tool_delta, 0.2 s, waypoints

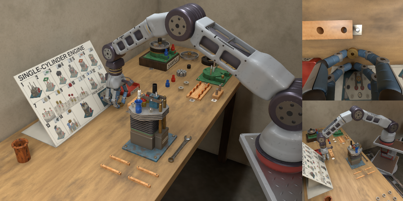R -154 741 1207, 0 100 0, -49 0 -87, 23, tips 18 -19 147, 18 20 146, -18 10 144, -18 -10 144. Base. Camera 761, 0 52 86, 100 0 0

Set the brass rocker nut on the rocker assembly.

R500500466500500500485t500504499i500496499m500504501r500496501 B500500500
